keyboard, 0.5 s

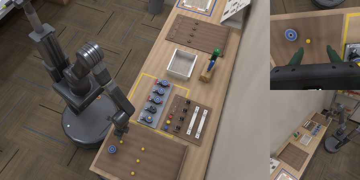R -75 1296 449, 1 100 1, 40 -1 92, 67. Base. Camera 2189, 0 86 50, 100 0 0

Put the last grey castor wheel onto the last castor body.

> a59 f47 s69
